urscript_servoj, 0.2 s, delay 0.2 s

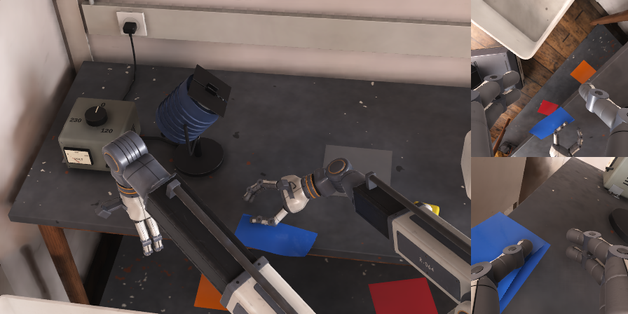R joints 8 73 129 69 -60 -27, 694 -59 28, 50 75 -44, 86 -38 34, 40, tips 0 -29 146, 12 28 146, -12 28 146. L joints 9 108 199 0 -108 162, 633 258 242, 0 0 -100, 99 -16 0, 70, tips 0 45 145, 12 -43 147, -12 -43 147. Torso joints 664. Camera -282 581 1453, 59 -36 -73, -57 -82 -6
servoj([0.1351, 1.2795, 0.129, 1.2094, -1.0413, -0.4749]) # right
rq_move(175) # right
set_thumb([0.000, -0.029, 0.146]) # right
set_index([0.012, 0.028, 0.146]) # right
set_middle([-0.012, 0.028, 0.146]) # right
servoj([0.1497, 1.8898, 0.199, -0.0007, -1.8867, 2.8339]) # left
rq_move(113) # left
set_thumb([0.000, 0.045, 0.145]) # left
set_index([0.012, -0.043, 0.147]) # left
set_middle([-0.012, -0.043, 0.147]) # left
set_torso([0.664])

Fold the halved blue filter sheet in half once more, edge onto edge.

servoj([0.1581, 1.2775, 0.123, 1.2074, -1.0615, -0.4857]) # right
set_index([0.012, 0.028, 0.147]) # right
set_middle([-0.012, 0.028, 0.147]) # right
set_thumb([0.000, 0.045, 0.146]) # left
